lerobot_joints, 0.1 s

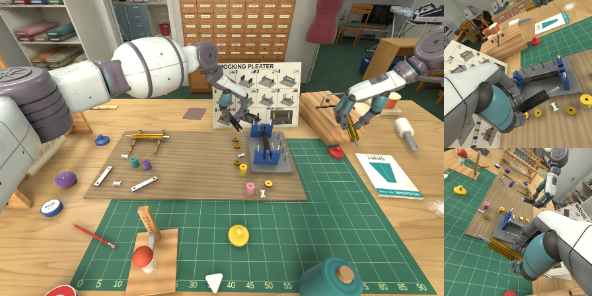R joints 111 65 -87 83 121 -73 -62, 729 -418 217, 0 0 -100, 26 97 0, 16, tips 22 41 153, 33 77 154, 9 77 154. L joints 110 22 -91 67 106 -59 -29, 857 -40 158, -5 5 -100, -35 94 7, 16, tips 21 -40 153, 34 -76 154, 9 -76 154. Torso joints 491. Base. Head 0 41. Camera 194 0 584, 75 0 -66, 0 -100 0
{"right_j1.pos": 111.4, "right_j2.pos": 65.5, "right_j3.pos": -87.1, "right_j4.pos": 82.9, "right_j5.pos": 121.4, "right_j6.pos": -73.5, "right_j7.pos": -61.8, "right_grip.pos": 13, "right_thumb_x.pos": 21.7, "right_thumb_y.pos": 40.8, "right_thumb_z.pos": 152.7, "right_index_x.pos": 32.8, "right_index_y.pos": 76.8, "right_index_z.pos": 154.4, "right_middle_x.pos": 8.7, "right_middle_y.pos": 76.8, "right_middle_z.pos": 153.9, "left_j1.pos": 109.8, "left_j2.pos": 21.6, "left_j3.pos": -91.0, "left_j4.pos": 67.1, "left_j5.pos": 106.1, "left_j6.pos": -58.7, "left_j7.pos": -28.6, "left_grip.pos": 13, "left_thumb_x.pos": 21.2, "left_thumb_y.pos": -39.6, "left_thumb_z.pos": 152.9, "left_index_x.pos": 34.1, "left_index_y.pos": -75.6, "left_index_z.pos": 154.2, "left_middle_x.pos": 8.7, "left_middle_y.pos": -75.9, "left_middle_z.pos": 154.0, "t1.pos": 491.2, "forward.pos": 0.0, "left.pos": 0.0, "turn_left.pos": 0.0, "pan.pos": 0.0, "tilt.pos": 41.4}

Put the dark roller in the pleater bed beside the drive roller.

{"right_j1.pos": 111.7, "right_j2.pos": 65.7, "right_j3.pos": -87.0, "right_j4.pos": 83.2, "right_j5.pos": 121.4, "right_j6.pos": -73.6, "right_j7.pos": -61.6, "right_grip.pos": 1, "right_thumb_x.pos": 24.9, "right_thumb_y.pos": 66.9, "right_thumb_z.pos": 142.9, "right_index_x.pos": 31.0, "right_index_y.pos": 62.6, "right_index_z.pos": 149.4, "right_middle_x.pos": 8.0, "right_middle_y.pos": 64.9, "right_middle_z.pos": 148.8, "left_j1.pos": 109.4, "left_j2.pos": 17.1, "left_j3.pos": -88.8, "left_j4.pos": 64.6, "left_j5.pos": 109.0, "left_j6.pos": -61.0, "left_j7.pos": -36.9, "left_grip.pos": 1, "left_thumb_x.pos": 24.2, "left_thumb_y.pos": -67.4, "left_thumb_z.pos": 143.2, "left_index_x.pos": 31.8, "left_index_y.pos": -61.8, "left_index_z.pos": 149.3, "left_middle_x.pos": 7.9, "left_middle_y.pos": -62.9, "left_middle_z.pos": 148.1, "t1.pos": 490.0, "forward.pos": 0.0, "left.pos": 0.0, "turn_left.pos": 0.0, "pan.pos": 0.0, "tilt.pos": 41.5}
